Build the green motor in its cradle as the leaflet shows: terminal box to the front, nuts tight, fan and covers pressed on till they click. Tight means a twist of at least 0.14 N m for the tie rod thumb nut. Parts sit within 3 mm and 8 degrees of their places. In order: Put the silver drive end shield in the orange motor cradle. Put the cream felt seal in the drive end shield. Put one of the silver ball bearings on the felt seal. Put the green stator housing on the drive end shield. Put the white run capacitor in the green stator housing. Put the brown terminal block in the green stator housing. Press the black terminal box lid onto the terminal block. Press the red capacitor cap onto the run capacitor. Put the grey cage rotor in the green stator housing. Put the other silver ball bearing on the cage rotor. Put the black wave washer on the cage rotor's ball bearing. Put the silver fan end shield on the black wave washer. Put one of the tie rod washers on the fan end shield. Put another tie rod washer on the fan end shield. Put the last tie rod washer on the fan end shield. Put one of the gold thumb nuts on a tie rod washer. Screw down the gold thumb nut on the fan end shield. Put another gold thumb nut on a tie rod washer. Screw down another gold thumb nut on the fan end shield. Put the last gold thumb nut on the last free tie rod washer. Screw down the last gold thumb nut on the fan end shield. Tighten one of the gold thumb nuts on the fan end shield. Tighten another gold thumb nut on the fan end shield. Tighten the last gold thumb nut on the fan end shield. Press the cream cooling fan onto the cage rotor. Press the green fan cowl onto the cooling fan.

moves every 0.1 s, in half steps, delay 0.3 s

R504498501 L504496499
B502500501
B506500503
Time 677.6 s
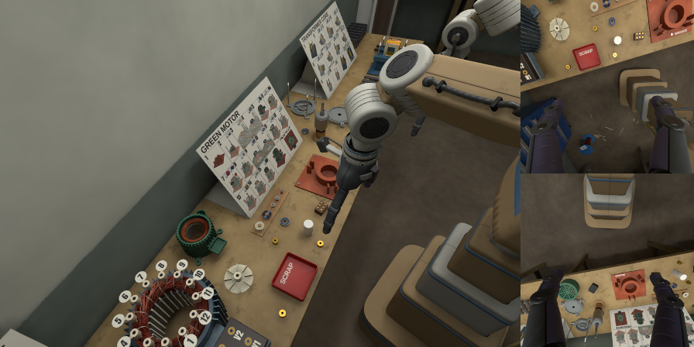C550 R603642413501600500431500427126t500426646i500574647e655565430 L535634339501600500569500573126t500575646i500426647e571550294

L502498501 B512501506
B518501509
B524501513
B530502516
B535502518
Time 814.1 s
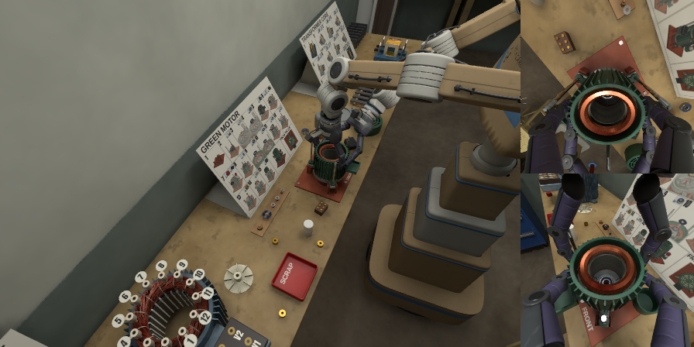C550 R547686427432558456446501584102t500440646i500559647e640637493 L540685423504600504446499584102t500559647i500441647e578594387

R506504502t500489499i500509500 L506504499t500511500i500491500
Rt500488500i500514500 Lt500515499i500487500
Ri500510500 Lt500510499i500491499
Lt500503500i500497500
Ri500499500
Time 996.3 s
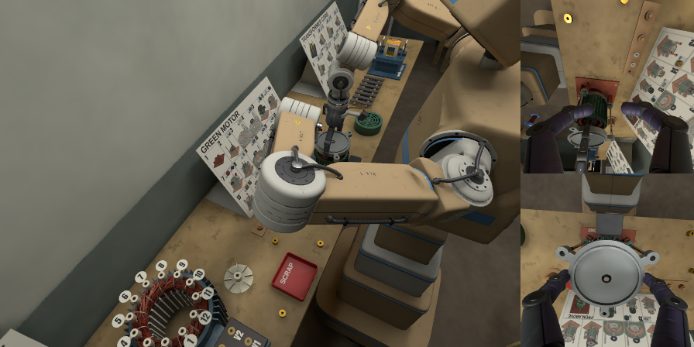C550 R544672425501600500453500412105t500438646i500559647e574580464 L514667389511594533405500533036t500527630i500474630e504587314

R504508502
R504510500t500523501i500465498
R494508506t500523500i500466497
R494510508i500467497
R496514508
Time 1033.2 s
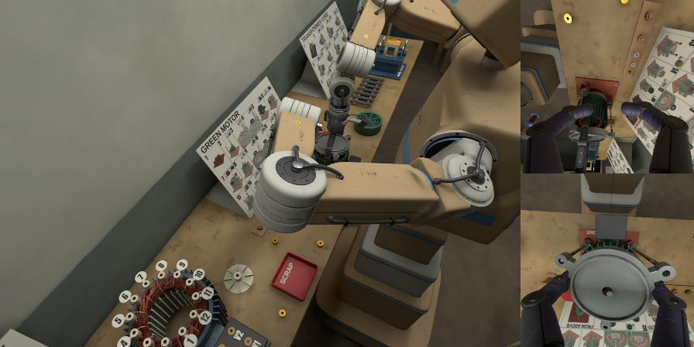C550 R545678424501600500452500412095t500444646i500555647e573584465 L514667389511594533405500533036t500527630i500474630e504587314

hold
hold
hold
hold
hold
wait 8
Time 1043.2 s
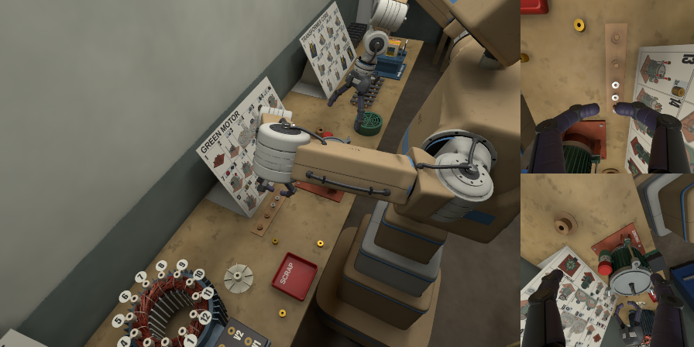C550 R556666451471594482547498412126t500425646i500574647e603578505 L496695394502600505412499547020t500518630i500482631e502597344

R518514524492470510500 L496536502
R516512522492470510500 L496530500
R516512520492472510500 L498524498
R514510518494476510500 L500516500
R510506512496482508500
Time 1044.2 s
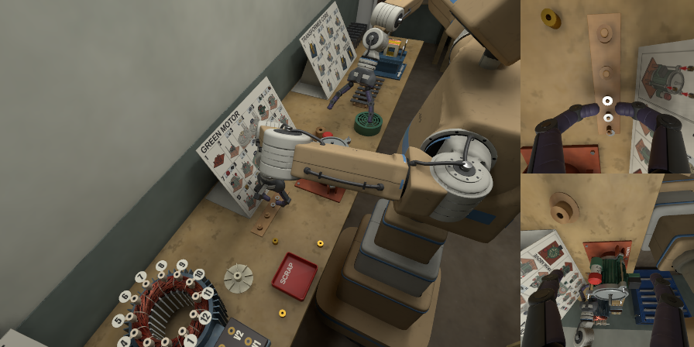C550 R564673461470584455583500444126t500425646i500574647e629597521 L492710395500600501413500549020t500518630i500482631e504608352

hold
hold
hold
R500498494
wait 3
L502506496t500499499i500502499
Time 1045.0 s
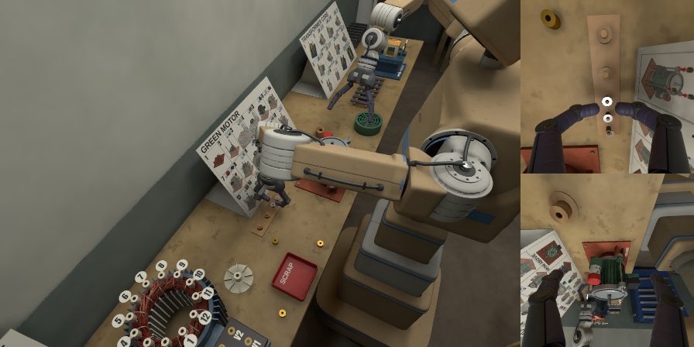C550 R563673461470584455583499444126t500425646i500574647e629597521 L492710395500600501413500549020t500518630i500482631e504608352

L504512496t500497499i500505498
L502516496t500499500i500502499
L502512496t500498499i500504498
L502508496t500500501i500500501
L502502498i500499502
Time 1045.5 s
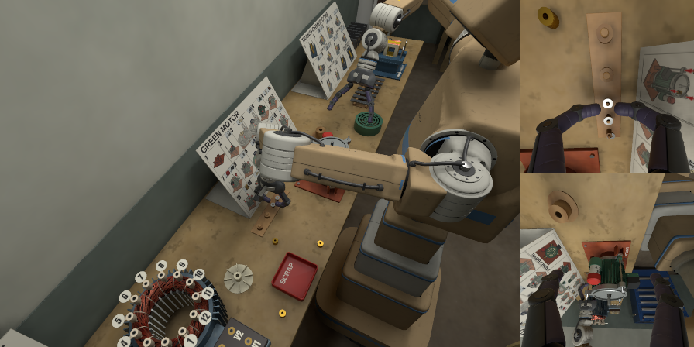C550 R563673461470584455583500444126t500425646i500574647e629597521 L492712395500600501413500549015t500517629i500485629e504609352

Li500498502
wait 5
L500500498
hold
hold
hold
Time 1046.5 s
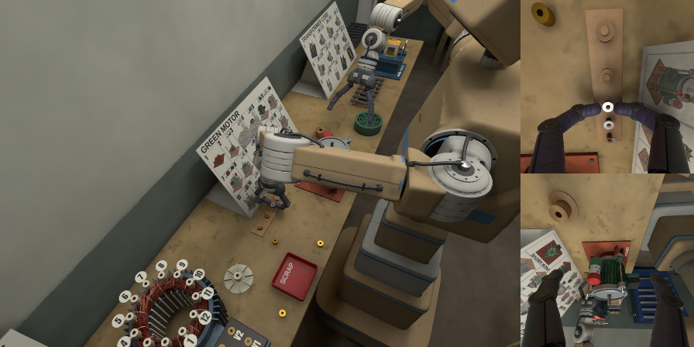C550 R563673461470584455583500444126t500425646i500574647e629597521 L492714395500600501413500549016t500517630i500484631e504610352

Lt500494500i500505500
hold
Li500505500
Lt500500499i500503498
Lt500498497i500506496
hold
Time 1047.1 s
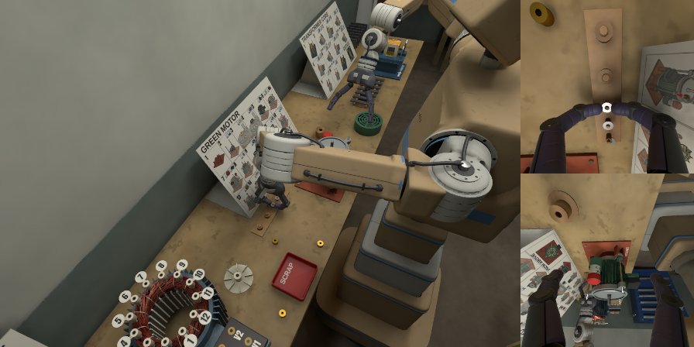C550 R563673461470584455583500444126t500425646i500574647e629597521 L492714395500600501413500549010t500513631i500486632e504610352

Lt500497499i500505498
hold
hold
L502496498
L502492498
L502488498
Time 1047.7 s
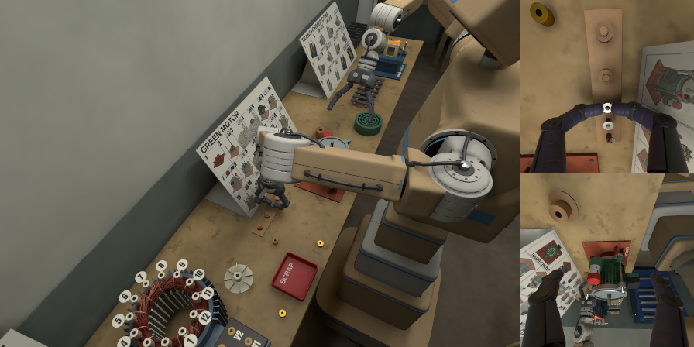C550 R563673461470584455583500444126t500425646i500574647e629597521 L492714395500600501413500549009t500513630i500488630e504610352

L502486500
L502484498
L502482498
L502480496
L502480496
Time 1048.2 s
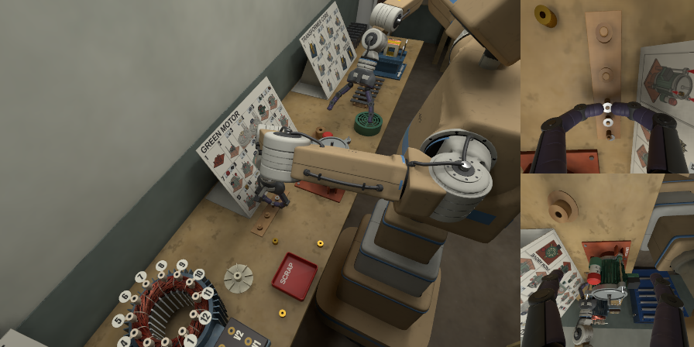C550 R563673461470584455583500444126t500425646i500574647e629597521 L492712395500600501413500549009t500513630i500488630e504609352

L502482496
L502486498
hold
hold
hold
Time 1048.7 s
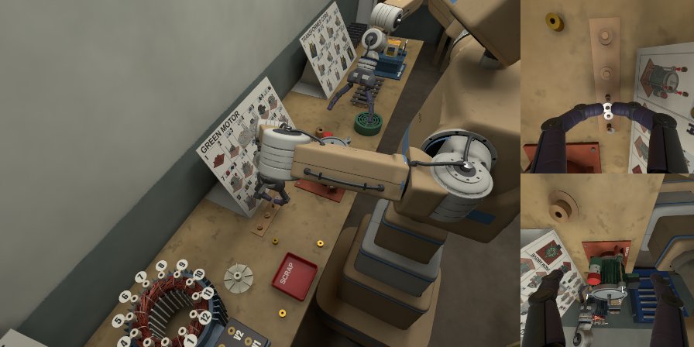C550 R563673461470584455583500444126t500425646i500574647e629597521 L492708395500600501413500549009t500513630i500488630e503606351

L508484498500496500500
L516466498500490500500
L526446500500484500500
L534432504500482500500
L538426505500480500500e506452498
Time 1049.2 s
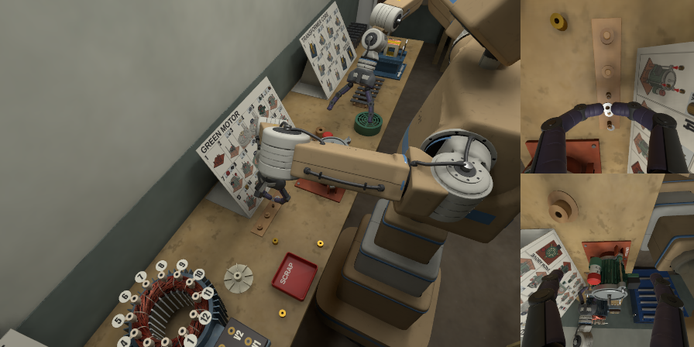C550 R563673461470584455583499444126t500425646i500574647e629597521 L493705395500600501411500546009t500513630i500488630e503604350

L542430505500478500500
L546442505500474498500
L552456507500470498500
L554464507498468498500
L556464509498468498500
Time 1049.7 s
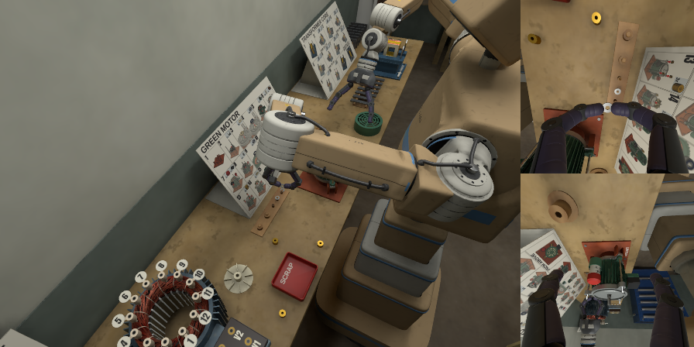C550 R563673461470584455583499444126t500425646i500574647e629597521 L503688397499600501404499528009t500513630i500488630e504594348

L558464511500468498500e514470522
L558464511500466500500e518464522
Re498494498 L554464509500468500500e516472522
L554464509500468498500e518472520
L554464511500468498500e522464522
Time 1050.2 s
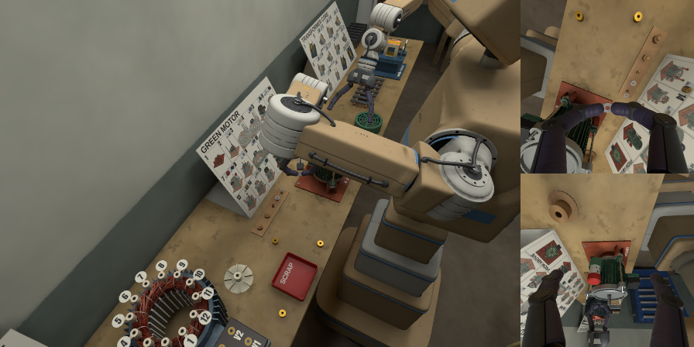C550 R563673461470584455583499444126t500425646i500574647e629597521 L517679400499600501400499500008t500513630i500488630e507587352

L558470511500470498500e522472526
L564478515500478500500
L566490517
L564500515
L552506511500500498500
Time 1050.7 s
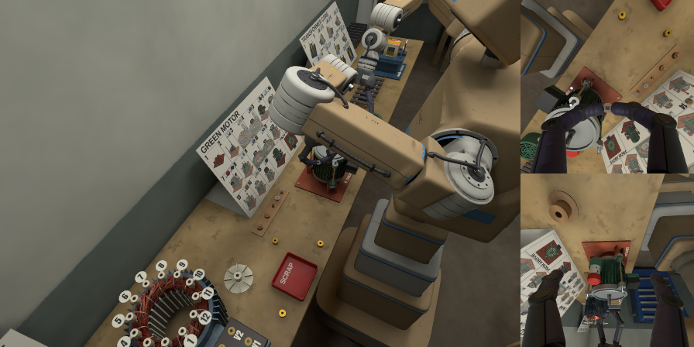C550 R563673461470584455583500444126t500425646i500574647e628596521 L532671403499600501404499474008t500513630i500488630e513580358

L532512506
R500496496 L514518500
L504514496
hold
hold
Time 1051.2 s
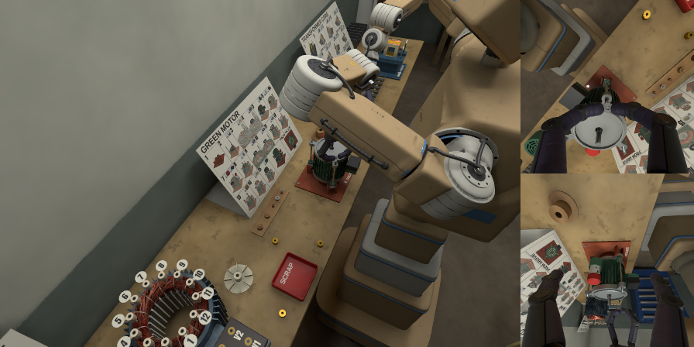C550 R563673461470584455583499444126t500425646i500574647e628596521 L543674407499600500404499473008t500513630i500488630e516582366

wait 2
L500500500
L500502500
L502504500
L502502500
hold
